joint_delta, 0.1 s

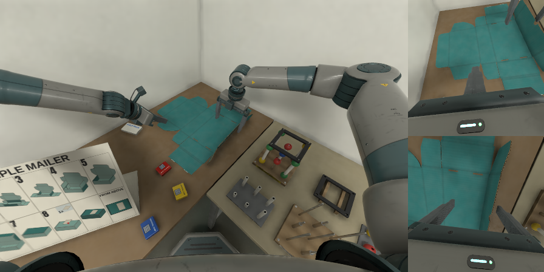R joints 90 30 -102 89 -91 74 -78, 670 -146 75, 4 5 -100, -67 -74 -7, 128. L joints 109 45 -133 115 -128 25 -127, 658 174 114, 48 -43 -77, -67 -75 0, 0. Torso joints 748. Base. Head -2 50. Camera 134 -2 619, 64 -2 -77, -4 -100 0

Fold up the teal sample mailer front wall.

R500500500501500500501482 L500501501501499501501500 B500500500
